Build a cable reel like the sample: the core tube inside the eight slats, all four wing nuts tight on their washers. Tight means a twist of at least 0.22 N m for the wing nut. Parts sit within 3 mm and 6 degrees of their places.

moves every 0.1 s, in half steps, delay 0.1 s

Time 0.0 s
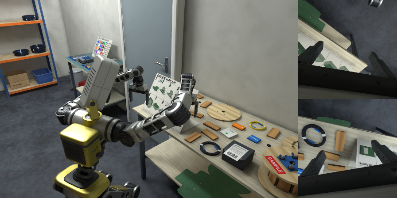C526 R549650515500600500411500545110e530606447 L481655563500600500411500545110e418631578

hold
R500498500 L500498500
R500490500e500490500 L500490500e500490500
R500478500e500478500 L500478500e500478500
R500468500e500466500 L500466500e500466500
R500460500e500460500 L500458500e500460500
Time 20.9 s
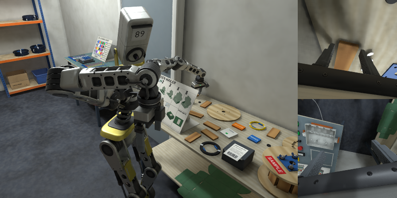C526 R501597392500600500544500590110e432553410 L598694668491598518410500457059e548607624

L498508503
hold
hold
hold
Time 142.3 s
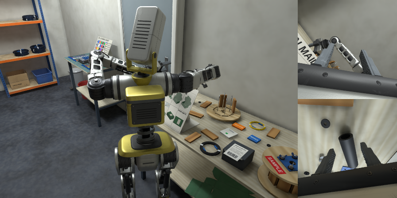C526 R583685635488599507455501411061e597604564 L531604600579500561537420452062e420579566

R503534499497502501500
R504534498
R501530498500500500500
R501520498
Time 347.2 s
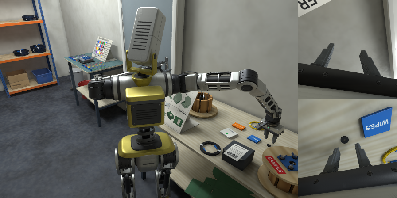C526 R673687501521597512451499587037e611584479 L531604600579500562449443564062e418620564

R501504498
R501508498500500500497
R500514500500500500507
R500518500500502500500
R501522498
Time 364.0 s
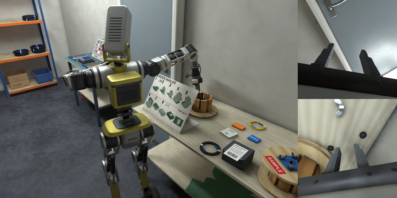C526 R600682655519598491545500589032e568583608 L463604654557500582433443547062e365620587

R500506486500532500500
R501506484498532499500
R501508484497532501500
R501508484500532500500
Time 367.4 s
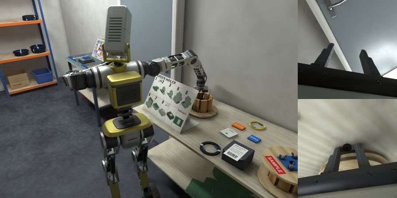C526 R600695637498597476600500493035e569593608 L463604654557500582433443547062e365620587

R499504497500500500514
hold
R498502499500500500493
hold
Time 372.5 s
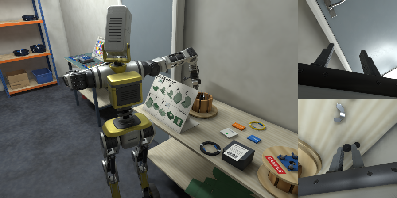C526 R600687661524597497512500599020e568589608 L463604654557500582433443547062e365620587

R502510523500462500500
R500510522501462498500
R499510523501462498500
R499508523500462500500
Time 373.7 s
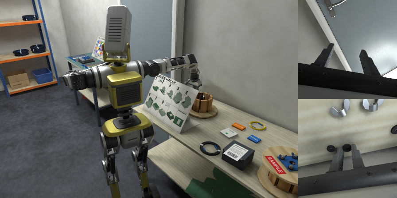C526 R600692674519597515439500580020e569599608 L463604654557500582433443547062e365620587

hold
R500500500
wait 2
R502504501
R502508501
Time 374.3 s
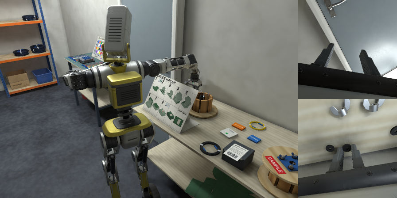C526 R600692674519597515438500579020e569600608 L463604654557500582433443547062e365620587

R503512502
R503512502
R503512502
R502508501
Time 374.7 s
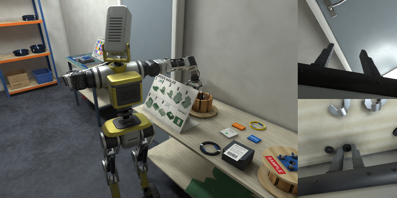C526 R601694675519597515438500579020e569603609 L463604654557500582433443547062e365620587

R502504501
R500502500500502500500
R500502500
hold
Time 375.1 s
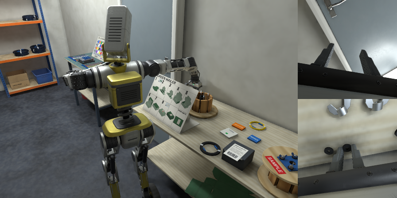C526 R601695675519597515439500579020e569605609 L463604654557500582433443547062e365620587

hold
hold
R500500500500500500515
R500500500500500500512
hold
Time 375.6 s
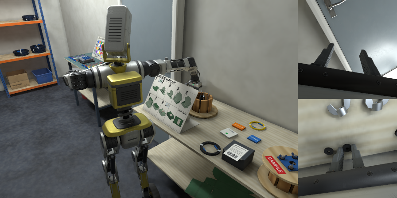C526 R601695675519597515439500579031e569605609 L463604654557500582433443547062e365620587

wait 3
R500494500 L500496500
R500482500e500484500 L500482500e500482500
R500466500e500470500 L500466500e500466500
R501460498e500462500 L501458498e500458500
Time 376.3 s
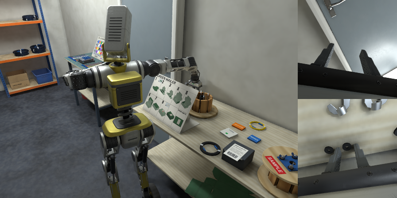C526 R601694675519597515439500579032e569603609 L463602654557500582433443547062e365619587

R501466498e500466500 L500468500e500466500
R500480500e499480502 L500480500e500480500
hold
hold
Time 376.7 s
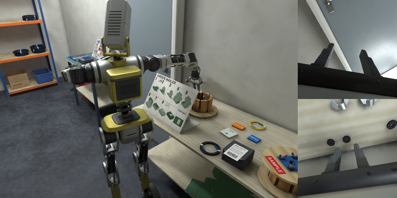C526 R601686675519597515439500579032e569596608 L463595654557500582433443547062e365611587

hold
hold
R497498498500494500500
R492498497499490502500
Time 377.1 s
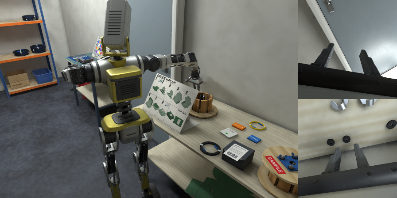C526 R601687675519597515438500579032e569596609 L463595654557500582433443547062e365611587

R487498494497482501500
R481496493497474501500
R475492491499468502500
R470492490499464502504
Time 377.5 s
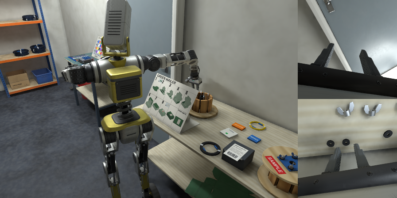C526 R598686674516597516427501568032e569592608 L463595654557500582433443547062e365611587

R472494489497462501500
R472494489497462501497
R470494488497462501500
R470494488497462501500
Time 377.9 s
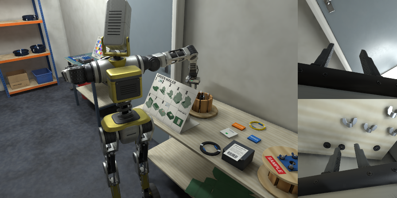C526 R591684671511598519411501545033e569585608 L463595654557500582433443547062e365611587

R471494486497462501500
R473494487499462502500
R470494488499462502500
R468496487497462501500
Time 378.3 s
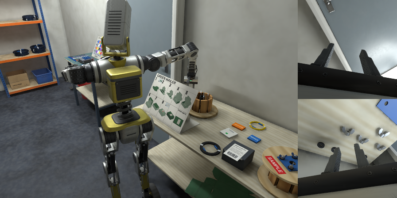C526 R585683668505598520402501518033e569580608 L463595654557500582433443547062e365611587

R469494485497462501500
R471494486496460502504
R473494487497460501500
R471496486497462501500
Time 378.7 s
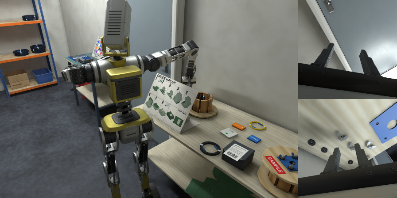C526 R579682665498598518401501489037e569577606 L463595654557500582433443547062e365611587

R471496482499462502497
R471498479499462502500
R470502476499462502500
R470506473501462503500
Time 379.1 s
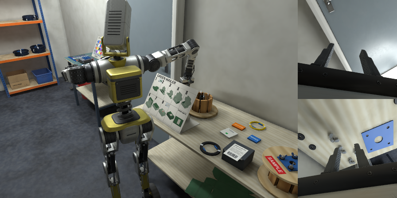C526 R572681661493598516408500461034e569574604 L463595654557500582433443547062e365611587

R471508472501462503500
R474508471502462501500
R472508473502462501500
R471506472501462503500
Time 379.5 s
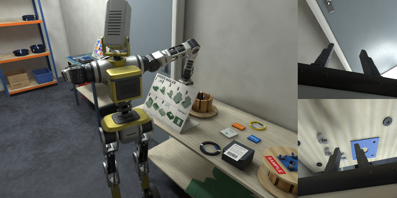C526 R566683655487598514422499437034e570573602 L463595654557500582433443547062e365611587

R472506470501462503500
R472506470502462501500
R472506470502462501500
R471506472501462503500
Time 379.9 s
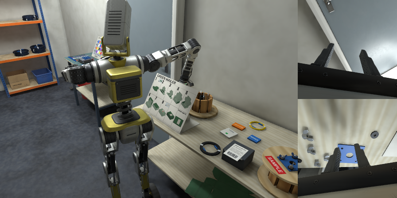C526 R560684649483598511443499418034e571572600 L463595654557500582433443547062e365611587

R470508469501462503500
R471508467501462503500
R470506469501462503500
R469506470502462501500
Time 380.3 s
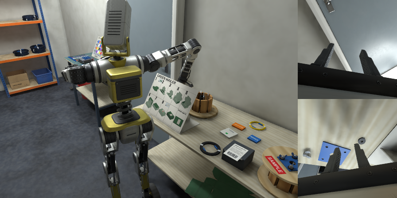C526 R554686642478597506469499405034e571572599 L463595654557500582433443547062e365611587

R473508475502466501500
R481508478501470503500
R485504483499478502500
R489502491500488500500
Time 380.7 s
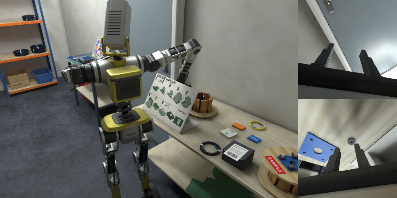C526 R549687637476597501493500400034e571573599 L463595654557500582433443547062e365611587

R495500497500494500500
hold
hold
R498506499
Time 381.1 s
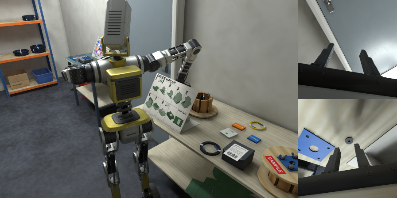C526 R548687636476597500497500400034e571573599 L463595654557500582433443547062e365611587

R497510498500502500503
R495518497
R493524496500500500494
R494526494
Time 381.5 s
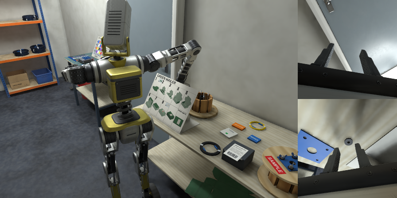C526 R547690636476597500497500400037e571574600 L463595654557500582433443547062e365611587

R496526495
R498520496502502501500
R497514498
R500506500
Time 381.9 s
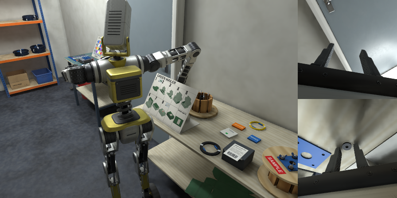C526 R546695635475597501496500400030e571578601 L463595654557500582433443547062e365611587

hold
hold
hold
R500500500500500500470
hold
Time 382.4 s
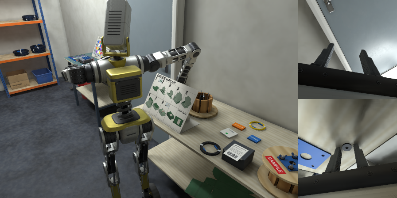C526 R546695635475597501496500400030e571579602 L463595654557500582433443547062e365611587

hold
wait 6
R500498500e505504489
R500494500e504500491
R501484503500502500500e503490492
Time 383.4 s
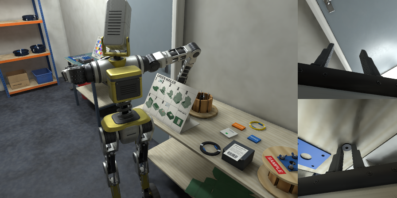C526 R546695635476597501496500400020e572579601 L463595654557500582433443547062e365611587

R505476503498508499500
R508468510500516500500
R513464513500522500500
R517460518500528500500
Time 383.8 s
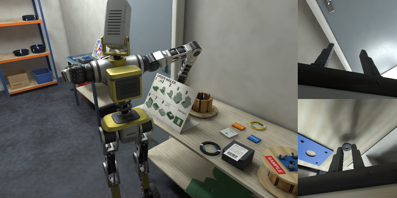C526 R547691636476597502490500401020e572576599 L463595654557500582433443547062e365611586

R519460522500534500500
R521466526500536500500
R523474524500538500500
R524484525500538500500
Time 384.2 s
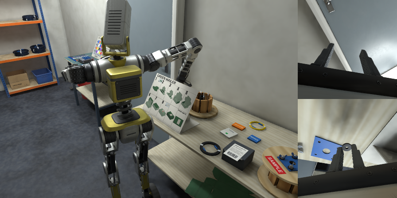C526 R551682640477597508467500406020e572570595 L463595654557500582433443547062e365611586

R523490527500538500500
R523496527500536500500
R523498527500536500500
R522500529500536500500
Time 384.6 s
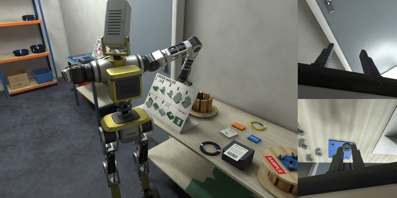C526 R556680646480597514442500419020e571569595 L463595654557500582433443547062e365611586

R523500527500538500500
R523498527500538500500
R523496527501536498500
R523498527501536498500
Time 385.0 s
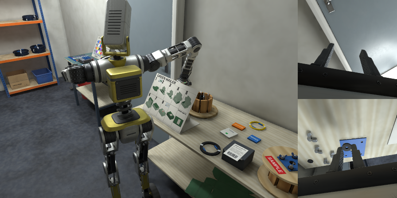C526 R561680652485597518422499438020e571569597 L463595654557500582433443547062e365611586

R523500527500538500500
R523500527500538500500
R523498527500536500500e491500518
R525496528500536500500
